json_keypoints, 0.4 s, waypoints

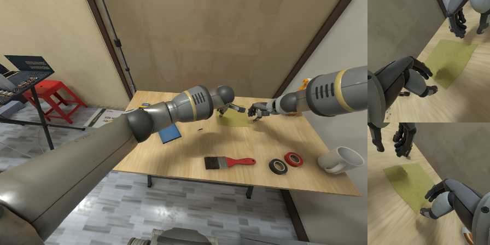R 728 -295 73, 0 0 -100, 96 29 0, 24, tips 13 21 105, 18 58 105, 3 58 105, -10 58 102, -23 60 92. L 733 -140 80, 0 0 -100, -95 31 0, 25, tips 13 -20 104, 18 -58 105, 3 -58 105, -10 -59 102, -23 -60 92. Camera 279 8 527, 64 6 -76, 10 -99 0
{"right": {"points": [728.5, -294.8, 192.7, 707.3, -301.3, 72.7, 749.7, -288.3, 72.7], "thumb": [12.5, 21.0, 104.6], "index": [17.6, 57.8, 105.4], "middle": [3.4, 57.9, 105.3], "ring": [-10.4, 58.3, 102.3], "little": [-23.4, 60.3, 91.8]}, "left": {"points": [732.6, -139.7, 199.6, 711.4, -132.8, 79.5, 754.2, -146.6, 79.6], "thumb": [12.6, -20.2, 104.3], "index": [17.6, -57.6, 105.4], "middle": [3.5, -57.9, 105.3], "ring": [-10.4, -58.5, 102.2], "little": [-23.3, -60.3, 91.8]}}

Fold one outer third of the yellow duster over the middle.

{"right": {"points": [738.0, -296.8, 135.0, 717.1, -303.5, 14.9, 759.5, -289.7, 15.0], "thumb": [12.6, 20.6, 104.7], "index": [17.6, 58.4, 104.6], "middle": [3.4, 57.5, 105.3], "ring": [-10.5, 58.3, 102.3], "little": [-23.3, 59.9, 91.7]}, "left": {"points": [737.9, -151.0, 136.8, 716.7, -144.2, 16.7, 759.8, -157.9, 16.8], "thumb": [12.7, -19.8, 104.7], "index": [17.6, -57.4, 105.6], "middle": [3.5, -57.5, 105.3], "ring": [-10.5, -59.1, 102.2], "little": [-23.3, -59.9, 91.7]}}
